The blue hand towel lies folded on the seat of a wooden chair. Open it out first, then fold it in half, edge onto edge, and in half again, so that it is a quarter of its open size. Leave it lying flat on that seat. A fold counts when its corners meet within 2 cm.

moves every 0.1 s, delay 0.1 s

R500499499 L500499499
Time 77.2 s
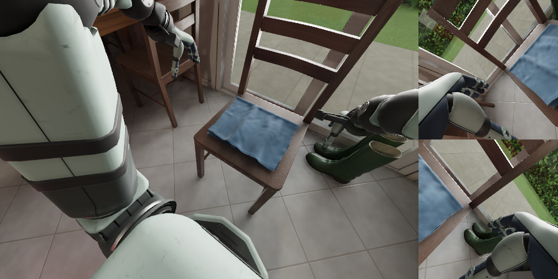C556 R594597318500600500560500580081t513490603i518589604m503590605r489590602e571512237 L486566359500600499441500420081t513510603i518411604m503411605r489410602e478501275

R496505497501500499500t500503501i500497501m500496500r500496500 L501511501501500499500t500497501i500503501m500504500r500504500e509503508
R491514493503500498500t500507501i500493501m500493500r500493500 L502530504503500498500t500493501i500507501m500507500r500507500e517507517
R488520491504499497500t500510501i500490501m500490500r500490500 L503542506504500497500t500490501i500510501m500510500r500510500
R487521491505499497500t500511500i500489500m500489500r500489500 L504544507505500497500t500489500i500511500m500511500r500511500
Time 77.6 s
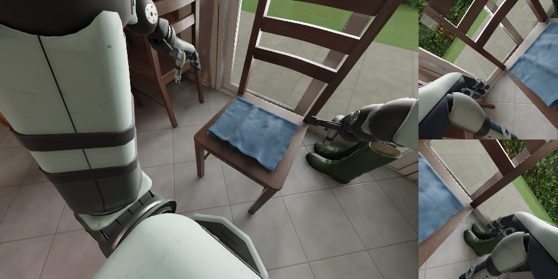C556 R591601317502600502559497580078t513494604i518584606m503585605r490585602e571512237 L487575361502600502441503420077t513506604i518416606m503415605r489415602e481502278

R486520491505500497500t500511500i500490500m500489500r500489500 L503544506505500497500t500489500i500510500m500511500r500511500
R486521490504500497500t500511500i500489500m500488500r500489500 L503544506505499497500t500489500i500511500m500512500r500511500
R486521490504499497500t500511500i500489500m500489500r500489500 L504545506505499497500t500489500i500511500m500511500r500511500
R487521491505499497500t500512500i500495500m500497500r500495500 L504545506505500497500t500488500i500505500m500503500r500506500
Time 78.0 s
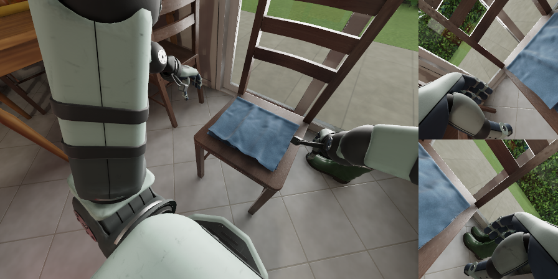C556 R586611313507599509558489580051t513507605i518571606m503571605r490571602e569513240 L488594364507599509442512419051t513493605i518429606m503429605r490428602e483506289

R487521491505500497500t500501500i500500499m500499500r500499500 L504543506504500497500t500499500i500500499m500501500r500501500
R486521490504500497500t500501500i500499500m500498500r500499500 L504543507504500497500t500499500i500501500m500502500r500501500
R487521490504500496500t500506499i500495499r500498500 L504544507505500497500t500494499i500505499r500502500
R487521491505500496500t501520496i500487499m500493499e489516521 L505543506505500496500t501480496i500513499m500506499
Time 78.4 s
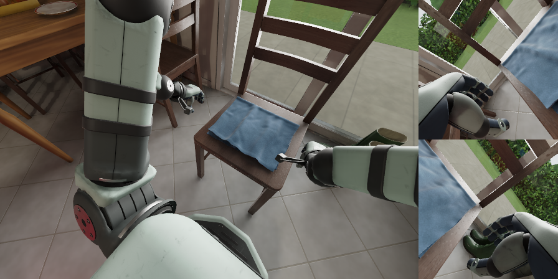C556 R580620309511598516557481580042t513513605i518567605m503567605r490568602e564517246 L490614367511598515443519420042t513487605i518433605m503433605r490432602e481514305

R490515493t500501500i500499500m500499500e496513515 L504531504504500497500t500499500i500501500m500501500
Rt500494501 L501513502t500506501
R500500498501499500500 L500501499
hold
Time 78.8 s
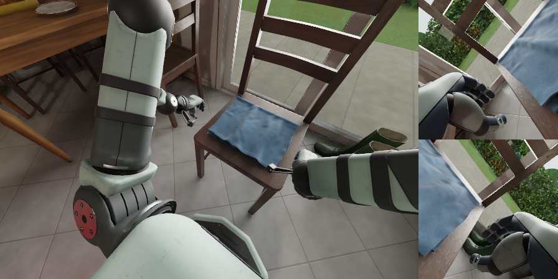C556 R577625307514597519556476579035t513517604i518563605m503565605r490566602e561521252 L491625369514597520444524421035t513483604i518437605m503435605r490434602e479523317

R500500499500500500500t500498500 Lt500502500
hold
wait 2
L501498499
R500499499
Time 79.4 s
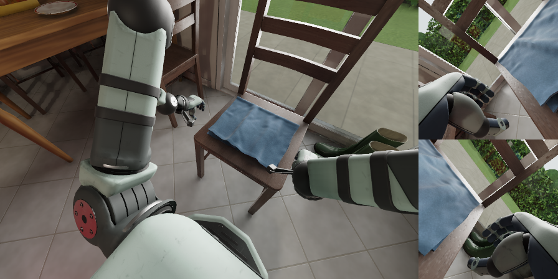C556 R577625307514597520556476579039t513513605i518565605m503565605r490566602e561521252 L491625369514597520444524421039t513486605i518435605m503435605r490434602e478523317

L501498498
hold
hold
R499501499 L501501499
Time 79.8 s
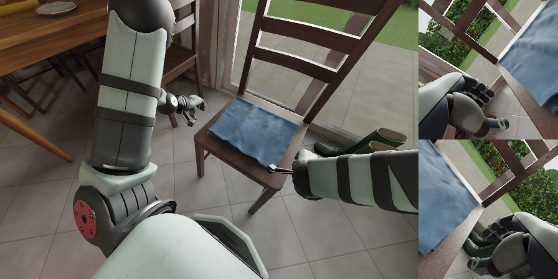C556 R577625307514597520556476579039t513513605i518565605m503565605r490566602e561521252 L491625369514597520444524421039t513486605i518435605m503435605r490434602e479523317

R492509501e504512510 L507509497
R483519503e508523519 L515518494
R480524505e508530523 L519524492
R481522504e506530521 L517522492
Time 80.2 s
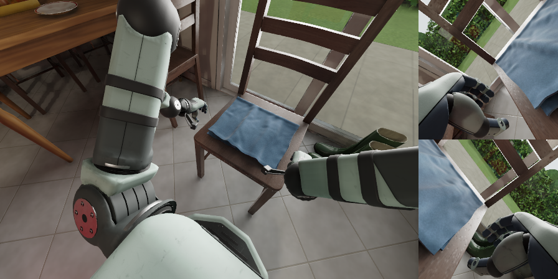C556 R573629308514597520556476579039t513513605i518565605m503565605r490566602e563526256 L494629368514597520444524421039t513486605i518435605m503435605r490434602e481526318

R488513502e503520512 L510512494
Re501508504 L504503497e501503501
hold
R500499499 L500499499
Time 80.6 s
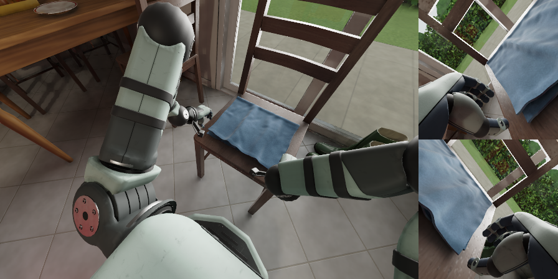C556 R568635309514597520556476579039t513513605i518565605m503565605r490566602e564534262 L499635366514597520444524421039t513486605i518435605m503435605r490434602e485530320

hold
hold
R492506507e505514507 L510505496
R485513515e508526513 L519511493
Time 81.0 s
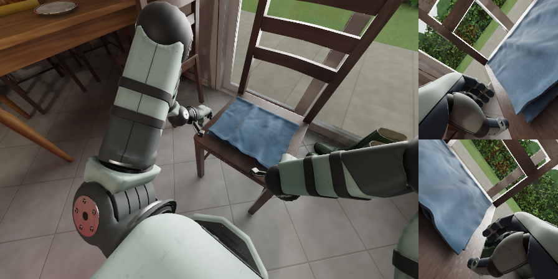C556 R567635310514597520556476579039t513513605i518565605m503565605r490566602e564534262 L499635366514597520444524421039t513486605i518435605m503435605r490434602e485530320

R488518515e509531514 L519516495
R493518511e510529511 L514517499
R498514506e509522506 L507513500
R500509502e507515503 L503508500
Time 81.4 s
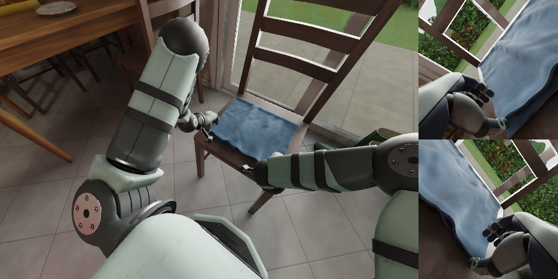C556 R563643316514597519556476580039t513513605i518565605m503565605r490566602e568546267 L506643364514597519444524421039t513486605i518435605m503435605r490434602e491535321

R501506500e505510502 L501505501
R501505500e502507502 L501506500
hold
R501504499
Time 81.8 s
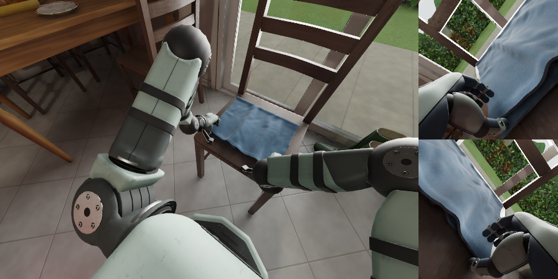C556 R563645317514597520556476580039t512513604i518565605m503565605r490566602e570549268 L507645365514597520444524421039t512486605i518435605m503435605r490434602e493538323

hold
L500501500
R501504500500501500500t500502500i500499500m500498500r500498500 L500501500499500501500t500498500i500501500m500502500r500502500
R502502500496501503500t500505500i500495500m500495500r500495500 L501500501493500506500t500495500i500505500m500505500r500505500
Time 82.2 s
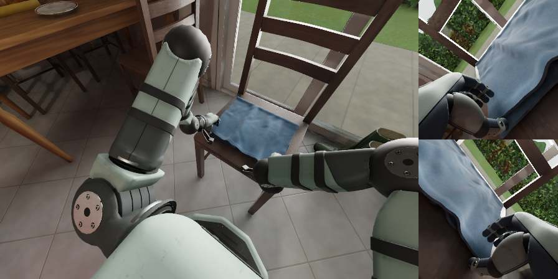C556 R563645317513597520556476580039t513514604i518565605m503565605r490566602e571549268 L507645365514597519444524421038t512486604i518435605m503435605r490434602e493538323

R502500500492500505500t500505500m500495500r500495500 L501499502487500510500r500505500
R502499502t500504500i500495500m500495500r500495500 L501498503490499507500t500496500i500505500m500505500r500505500
R501498502500500500500t500504500i500496500m500495500r500495500 L501497503t500496500i500504500m500505500r500505500
R501498502t500504500i500496500m500495500r500495500 L501498502499500501500t500496500i500504500m500505500r500505500
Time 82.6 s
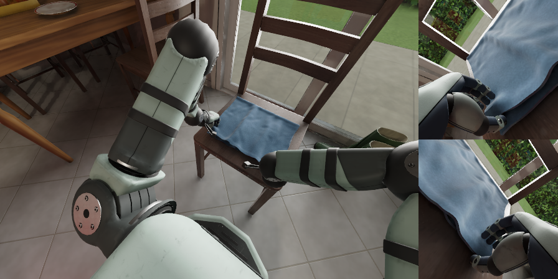C556 R563645317509599512557485581029t513518604i518559605m503560605r490560602e573548266 L507645365505600506443508418028t512481604i518440605m503440605r490440602e495535318

R502498502500500501500i500496500m500495500r500495500 L502498502t500496500i500504500m500505500r500505500
R503498502497500502500t500504500i500496500m500495500r500495500 L503498502498500502500t500496500i500504500m500505500r500505500
R503497502495500503500t500504500i500496500m500495500r500495500 L503498502495500504500t500496500i500504500m500505500r500505500
R502497503494500504500t500504500i500496500m500495500r500495500 L502497503494500505500t500496500i500504500m500505500r500505500
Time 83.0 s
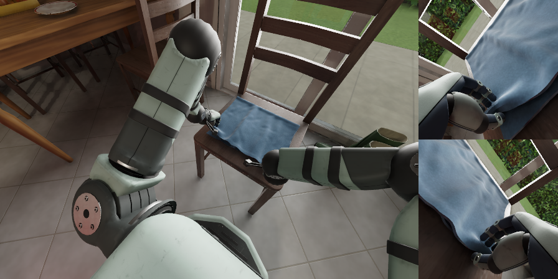C556 R564645318508599510557488581020t513522604i518555605m503554605r490554602e574547265 L508645366502600503442504418019t513477605i518445605m504446605r490446602e497534317

R502497503494500505500t500504500i500496500m500495500r500495500 L502497504493500505500t500495500i500504500m500505500r500505500
R502498503495500505500t500504500i500495500m500495500r500494500 L502497504494500505500t500495500i500505500m500505500r500505500
R502499503496499504500t500505500i500495500m500494500r500494500 L503498503494499504500t500495500i500505500m500506500r500505500
R503499502496500503500t500505500i500495500m500494500r500494500 L503498502495499504500t500495500i500505500m500506500r500505500
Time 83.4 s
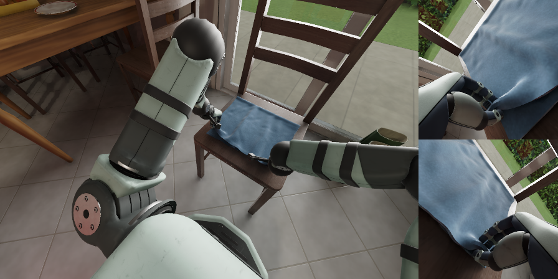C556 R565644319501600501558498582010t513526605i518550605m503548606r490548602e578546263 L509644367495600493442491419008t513472605i518450605m504452606r490452602e498534316

R502499502497500502500t500505500i500495500m500494500r500494500 L502498502496500503500t500495500i500505500m500506500r500505500
R502499502498500501500t500505500i500495500m500494499r500494500 L501498502498500502500t500493499i500506500m500506499r500506500
R502499501499500501500t500506500i500494500m500493499r500495500 L501499502499500501500t500493499i500507499m500507499r500506500
Rt499508500i500493499 Lt500496499i500508498
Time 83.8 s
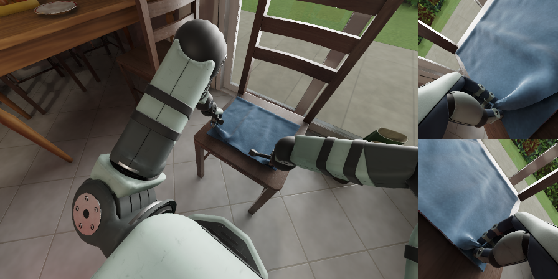C556 R566644320498600497558503582004t513529605i518546606m503544607r489541603e579546262 L510644369491599488443485419005t512472606i518453607m503456607r489458603e499534316

Rt499503499i500493498 Lt501487496i499508497m500505497
Rt501521493i499488496m501491496 Lt503472489i498515494m501508495
R500499499t503535483i497480491m502487493 L500498499t506460479i497521489m501512492
R500494499t505545473i496475486m502484490 L500493499t507457475i497524487m502514492
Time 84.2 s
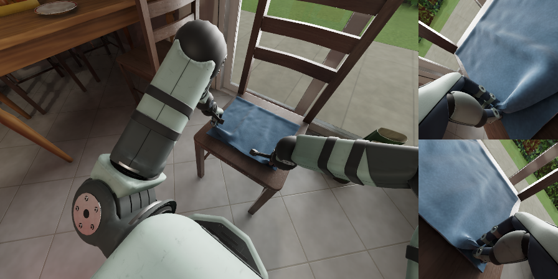C556 R566644320498600497558504582001t514529606i519543606m503541607r489539603e580546262 L510644369491599487443485419001t511471605i519457606m503457606r489461603e499534316

R500486500t505544474 L500485499502500499500
R502473502504500497500t505543474m503486491 L501472501509500493500t507459475
R503464503507500495500m502486491 L502464502516500489500
R501474502506500496500 L501475501513500491500t508459475
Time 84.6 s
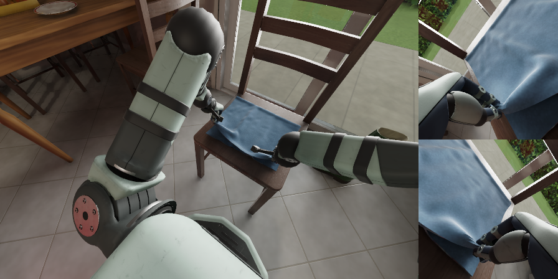C556 R566636321500600501558499582000t514530606i518542606m503540607r489539603e579542260 L510636370498600496443496418000t511469605i518457606m502457607r489461603e497530313

L501491500
hold
hold
R500498499
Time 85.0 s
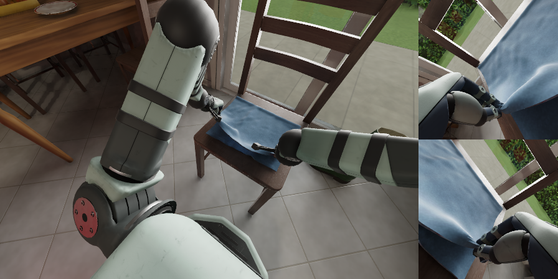C556 R567632322503600504558495581000t514530606i518542606m503540607r489539603e578538259 L511631370503600504443505418000t511469605i518457606m502457607r489461603e495526311

hold
hold
R500500499
R501497500501499499500 L501497500501500500500
R507483507506496497500 L506483506506500496500
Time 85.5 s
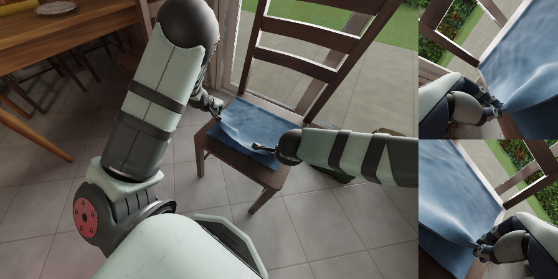C556 R567631322503600505557494582000t514531606i518542606m503540607r489539603e578538259 L511631370503600505443506418000t511469605i518457606m502457607r489461603e495526311

R514467514511493494500e511488486 L512467512511500492500
R518459517514492493500 L514458515513500491500
R518457518515492493500 L515457516513500491500
R518456518515492492500 L515456516513500491500
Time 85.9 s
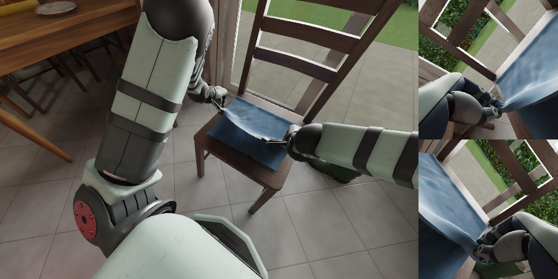C556 R573618329510597521548476584000t514531606i518543606m503540607r490538603e581533254 L516618377514597519444524420000t511469605i518457606m502457607r489461603e493521308

R518455518514492492500 L514455516513500491500
R517455518514493493500 L514454516513501491500
R517455518514494494500 L514454516513501491500
R516455517513495494500 L513455515512500492500
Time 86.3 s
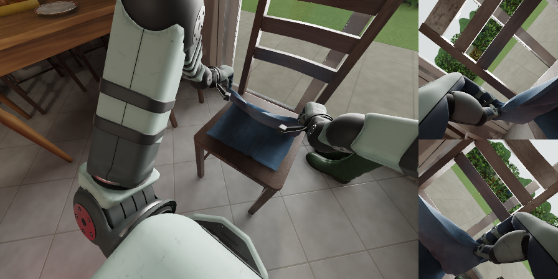C556 R581598338517589542535454582000t514531606i518543606m503540607r490538603e586527245 L523598385526589537448546427000t511468605i518456606m502457607r489461603e490516303

R515453517513496494500 L512454515511499492500e500494491
R514453517512498495500 L512453514511500492500
R514454517511499496500 L511453515510500493500
R514454518511499496500 L511453516509500493500
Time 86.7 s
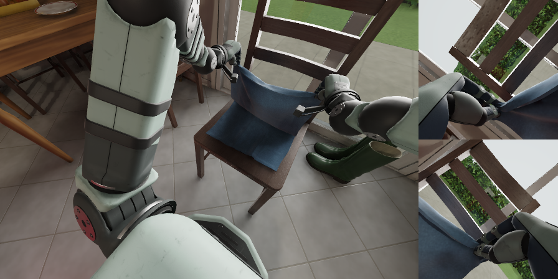C556 R588578346522578558527438573000t515532605i518544606m503540607r490538603e588523240 L529578392536578551455562436000t511468605i518456606m502457607r489461603e488513299

R514453518511500497500 L512453516509500494500t507461476
R514454518510500497500e499500501 L512453515509500494500
R513454518509500497500e499501503 L511453515508500494500
R513453517509500497500e497501505 L510453515508500494500
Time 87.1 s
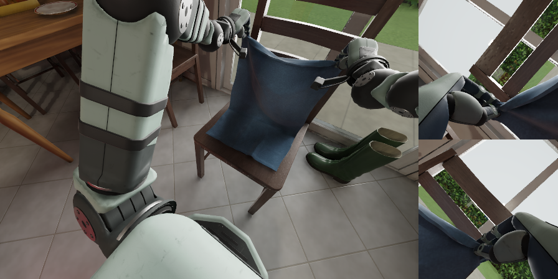C556 R595556356526566570523425562000t515532605i518544606m503540607r490538603e587522239 L535555401543566561462575446000t511467605i518455606m502456607r489461603e487511298

R512452516509500497500e494502507 L510452514508499495500
R511452514509500497500e493502508 L509451512508499495500
R510451513509500497500e493502509 L509450510508500494500
R508450510509500496500e492502510 L506450509508500494500
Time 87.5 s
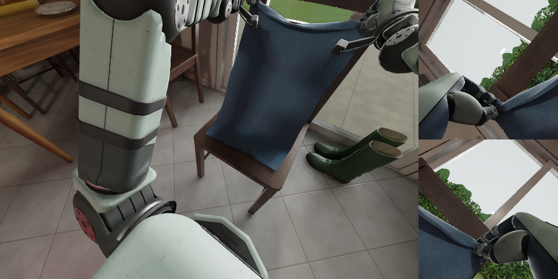C556 R599537363528557577520418553000t515532605i518544606m503540607r490538603e584522241 L539537406547557567467582453000t511467605i518455606m502456607r489461603e486511298

R506451508509500496500e492503510 L504450507508500494500
R504456504508500497500 L503455504507500495500
R503462501508500498500 L502461502507500495500
R502466500507500498500 L501466500506500496500
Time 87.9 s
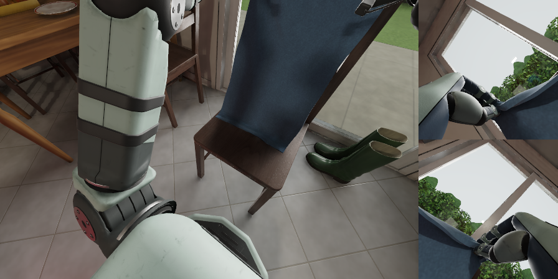C556 R602517367531546583516411543000t515532605i518544606m503540607r490538603e581522244 L541517410551546572473589463000t511467604i518455606m502456607r489461603e485512299

R501467500507500497500 L501467500506500496500
R500468499507500497500 L500467499506500496500
R501471499506500498500 L500470499505500496500
R500481499504500499500 L500481499
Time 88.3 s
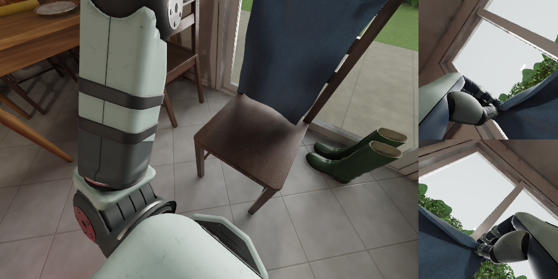C556 R603501367532536588512407534000t515533605i519544606m503540607r490538603e577523247 L542501410554536576479593471000t511466604i518455606m502456607r489461603e484512301

Rt504540475 L500493499502500499500
R500499498
hold
hold
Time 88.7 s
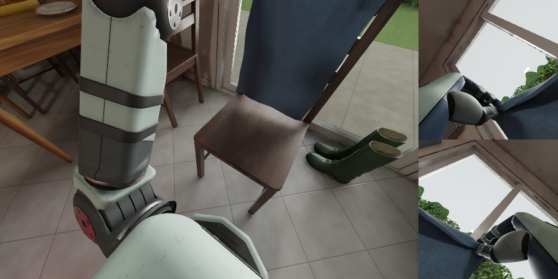C556 R603500367532535588512406532000t515533605i519544606m503540607r490538603e577523248 L542500411554534577480594472000t511466604i518455606m502456607r489461603e484513302

hold
hold
R500499497 L500499497
hold
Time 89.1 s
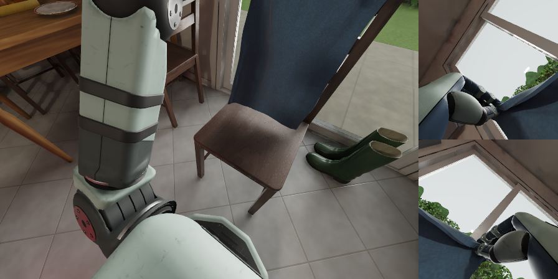C556 R603500367532535588512406532000t515533605i519544606m503540607r490538603e577523248 L542500410554534577480594472000t511466604i518455606m502456607r489461603e484513302

L499499498
hold
hold
L500499498
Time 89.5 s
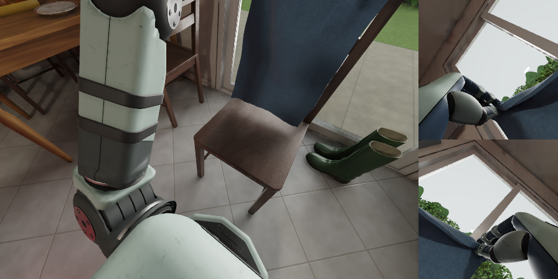C556 R603500367532535588512406532000t515533605i519544606m503540607r490538603e577523247 L542500410554534577480594472000t511466604i518455606m502456607r489461603e484513301

hold
hold
hold
hold
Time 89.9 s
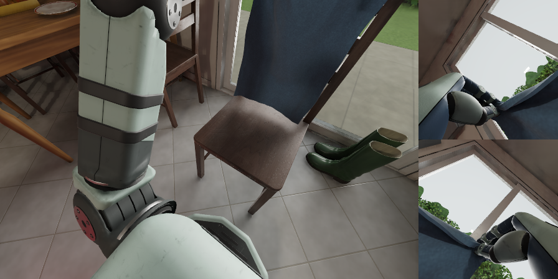C556 R603500367532535588512406532000t515533605i519544606m503540607r490538603e577523247 L542500410554534577480594472000t511466604i518455606m502456607r489461603e484512301

hold
hold
hold
Le493501505
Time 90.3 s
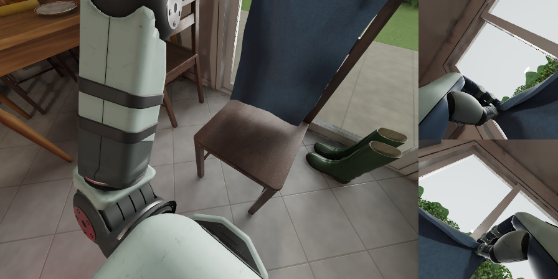C556 R603500367532535588512406532000t515533605i519544606m503540607r490538603e577523247 L542500410554534577480594472000t511466604i518455606m502456607r489461603e484512301

L501499498e484501509
Le481501511
Le481503511
Le482504512
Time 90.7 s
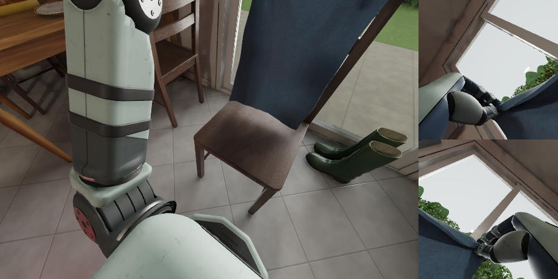C556 R603500367532535588512406532000t515533605i519544606m503540607r490538603e577523247 L542500410554534577480594472000t511466604i518455606m502456607r489461603e478512304

L501499497e483506512
L501499497500501500500e484507513
Le485508513
L500499498e487509514
